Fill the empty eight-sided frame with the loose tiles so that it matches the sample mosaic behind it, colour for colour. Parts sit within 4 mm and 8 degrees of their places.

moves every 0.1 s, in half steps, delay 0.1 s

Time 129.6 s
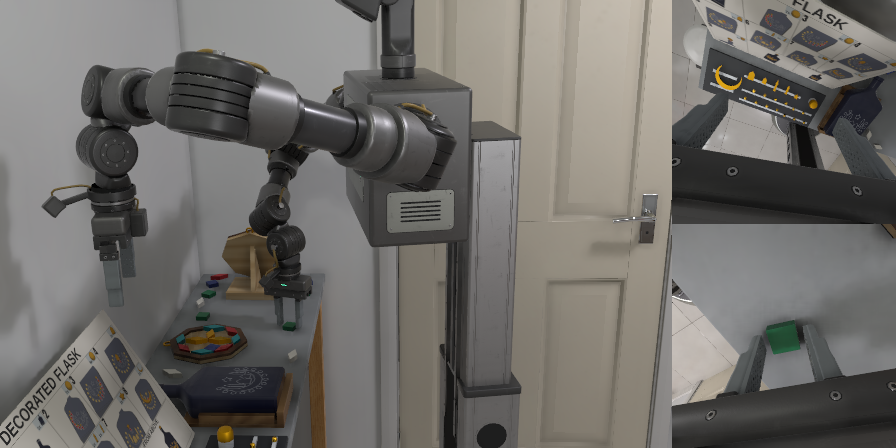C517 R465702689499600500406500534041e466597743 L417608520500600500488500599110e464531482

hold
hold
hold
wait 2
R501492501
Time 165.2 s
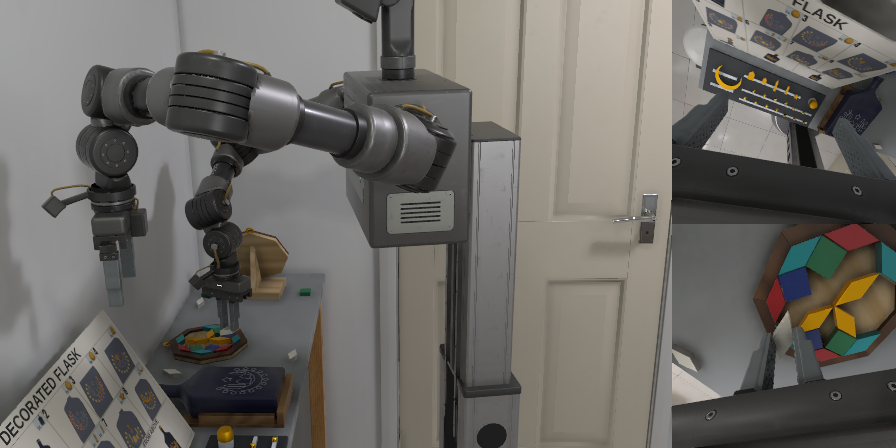C517 R430690663500600500411500546020e436588715 L417608520500600500488500599110e464531482

R470498535500494500500e505482520
R473498532501494501500
R478504527501494501500
R483510522500496500500
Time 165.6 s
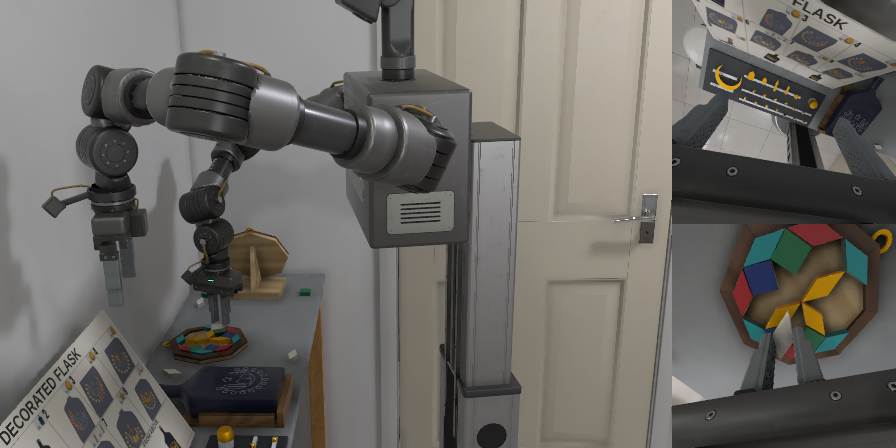C517 R424691670500600500409499542020e437586718 L417609520500600500488500599110e464532482

R491518511
R496520504
R500520500
R500516500
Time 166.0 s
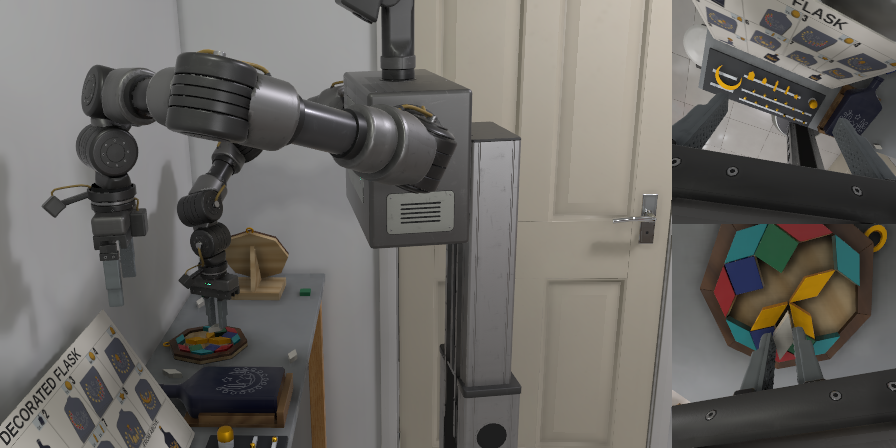C517 R423694672500600500409500542020e438588718 L417608520500600500488500599110e464532482

R500510500
R500506500
hold
hold
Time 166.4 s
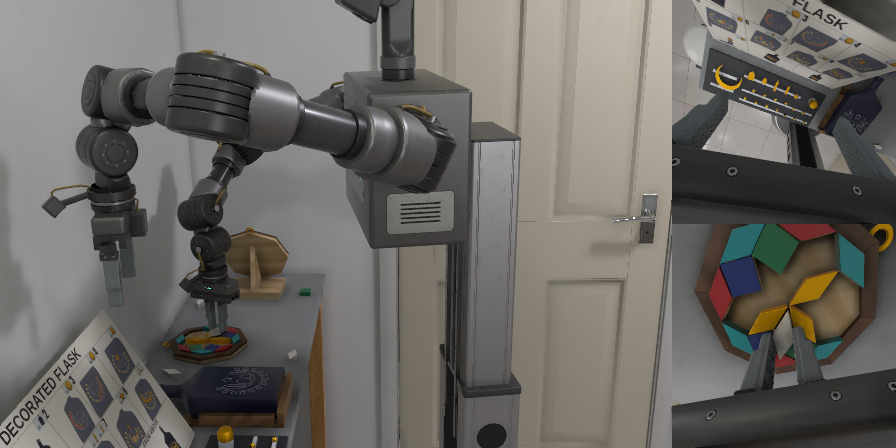C517 R423696672500600500409500542020e438589718 L417608520500600500488500599110e464532482

hold
R500500500500498500500
R500502500
R500504500
R500504500
